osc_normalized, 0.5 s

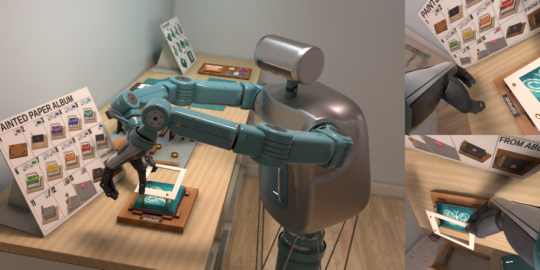R 598 69 97, -37 92 -15, 9 -13 -99, 0, tips 15 41 124, 21 53 125, 4 52 125. L 703 260 121, -19 6 -98, -93 30 20, 50, tips 15 -14 124, 21 -79 125, 4 -79 125. Base. Camera 933 1384 717, -32 -88 -35, -95 31 9

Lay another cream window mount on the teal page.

[0.000, -0.001, -0.022, 0.000, 0.000, 0.000, 1.00, 0.000, 0.000, 0.000, 0.000, 0.000, 0.000, 0.000, 0.000, 0.000, 0.000, 0.000, 0.000, 0.000, 0.000, 0.000, -0.04, 0.000, 0.000, 0.000, 0.000, 0.000, 0.000, 0.000, 0.000, 0.000, 0.000, 0.000, 0.000]
